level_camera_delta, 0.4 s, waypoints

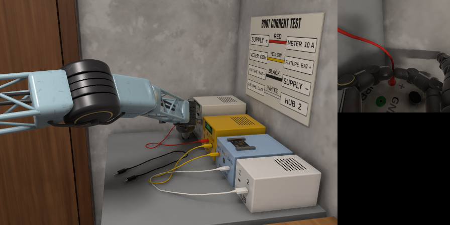R 70 406 1222, 6 41 91, -5 -91 41, 0, tips 0 -14 158, 30 95 176, 0 9 161, -30 95 176. Camera 1261, 0 28 96, 100 0 0

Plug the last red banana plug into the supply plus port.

R510498500499502500500t500508495i500500500m500489493r500501500
